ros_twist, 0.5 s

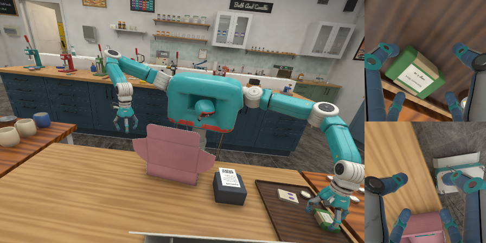R 310 -369 956, 0 0 -100, -59 81 1, 66, tips 0 -40 123, 39 0 123, 0 40 123, -40 0 123. L 441 576 844, 0 0 -100, 1 -100 0, 95, tips 0 55 124, 53 0 124, 0 -54 124, -53 0 124. Base. Camera 1019 99 1387, -89 -20 -41, -26 96 9

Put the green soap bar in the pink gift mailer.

right_twist: {linear: {x: 0.000, y: 0.000, z: 0.000}, angular: {x: 0.00, y: 0.00, z: 0.00}}
right_gripper: {position: 0.066}
right_thumb: {thumb_x: 0.000, thumb_y: 0.000, thumb_z: 0.000}
right_index: {index_x: 0.000, index_y: 0.000, index_z: 0.000}
right_middle: {middle_x: 0.000, middle_y: 0.000, middle_z: 0.000}
right_ring: {ring_x: 0.000, ring_y: 0.000, ring_z: 0.000}
left_twist: {linear: {x: 0.000, y: 0.000, z: -0.034}, angular: {x: 0.00, y: 0.00, z: 0.00}}
left_gripper: {position: 0.095}
left_thumb: {thumb_x: 0.000, thumb_y: 0.000, thumb_z: 0.000}
left_index: {index_x: 0.000, index_y: 0.000, index_z: 0.000}
left_middle: {middle_x: 0.000, middle_y: 0.000, middle_z: 0.000}
left_ring: {ring_x: 0.000, ring_y: 0.000, ring_z: 0.000}
cmd_vel: {linear: {x: 0.000, y: 0.000}, angular: {z: 0.000}}
